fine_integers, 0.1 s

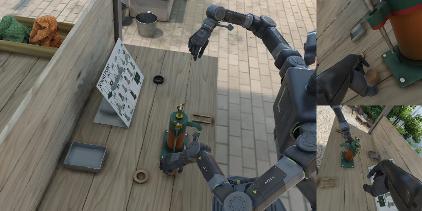R 448 -310 1103, 4 8 -100, 53 84 9, 10, tips 15 29 124, 15 64 126, 7 44 74, -9 40 66, -21 39 59. L 494 153 797, 0 0 -100, -100 0 0, 46, tips 16 -5 124, 15 -88 125, 6 -44 74, -10 -40 66, -21 -39 59. Base. Camera 492 947 2000, 7 -70 -71, -99 -16 6
44825,-30960,110262,8608,29986,1349,970,1527,2928,12445,1516,6428,12561,667,4368,7420,-948,3994,6643,-2138,3931,5940,49363,15334,79724,22187,-22221,17,4610,1551,-470,12410,1529,-8798,12531,605,-4361,7437,-978,-4023,6608,-2103,-3888,5928,0,0,0

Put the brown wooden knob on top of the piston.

44823,-30992,110261,8605,29986,1356,980,1525,2976,12466,1448,6379,12552,662,4359,7419,-951,3987,6642,-2124,3939,5938,49384,15336,79435,22199,-22209,18,4566,1546,-479,12411,1531,-8815,12531,652,-4357,7386,-989,-4043,6536,-2155,-3901,5871,-5,-2,-3
